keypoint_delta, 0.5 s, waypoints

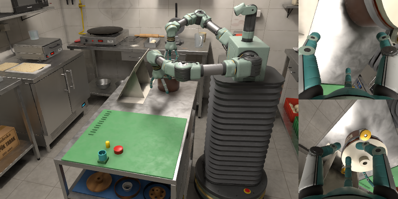R 146 593 1770, 0 100 0, 6 0 -100, 44, tips 0 -30 146, 26 15 147, -26 15 147. L 71 682 1512, 23 94 25, 63 -34 70, 142, tips 0 82 146, 71 -41 147, -71 -41 147. Base. Camera 779, -1 46 89, 100 3 0

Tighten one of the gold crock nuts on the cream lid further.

R500500500500500505500500496t500501500i500500500m500501499 L515500496491498509505500499t500501500i500500500m501500500 B500500500
